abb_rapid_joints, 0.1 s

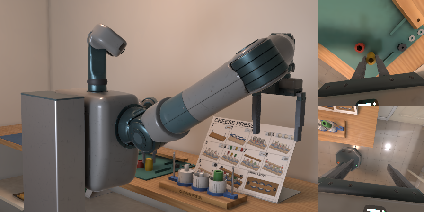R joints 17 118 4 120 -55 94 -152, 352 -482 330, 0 0 -100, 0 -100 0, 128. L joints 71 52 -68 109 -99 100 -73, 571 307 54, 0 0 -100, 80 -61 0, 35. Torso joints 705. Base. Camera -814 -1181 592, 69 71 -14, 72 -70 1
T_ROB_R: MoveAbsJ [17.0,118.4,4.0,120.1,-55.2,94.2,-151.9], vmax, fine, tool0;
T_ROB_R: g_MoveTo 128.0;
T_ROB_L: MoveAbsJ [71.0,51.8,-67.7,108.9,-98.9,100.4,-73.4], vmax, fine, tool0;
T_ROB_L: g_MoveTo 34.5;
Set_torso [705.0];
Set_base [0.0,0.0,0.0];

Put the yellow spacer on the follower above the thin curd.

T_ROB_R: MoveAbsJ [17.1,118.4,3.9,120.1,-55.2,94.2,-151.9], vmax, fine, tool0;
T_ROB_L: MoveAbsJ [72.5,51.6,-67.1,109.1,-97.5,102.0,-72.9], vmax, fine, tool0;
T_ROB_L: g_MoveTo 24.5;
Set_base [-0.1,-0.1,0.0];
